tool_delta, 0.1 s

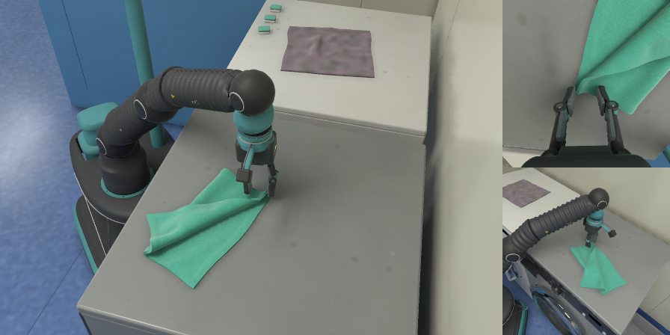R 14 729 694, 6 100 -1, -98 6 19, 36. Camera 1610, 0 70 72, 100 0 0

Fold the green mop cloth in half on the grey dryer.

R502499483508500501506
